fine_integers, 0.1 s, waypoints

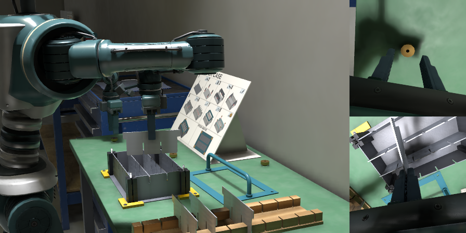R 323 -89 158, 0 0 -100, 38 92 0, 1. L 408 430 49, 0 0 -100, -7 -100 0, 46. Base. Camera -262 -1315 529, 46 86 -23, 88 -48 -3
32306,-8906,15812,-6108,-30808,59,150,40805,42967,4923,-31365,1169,-32,4564,0,0,0

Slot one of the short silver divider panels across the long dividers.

32129,-5054,15612,-3818,-31254,-9,0,40795,42980,4920,-31403,1103,41,4564,6,3,4
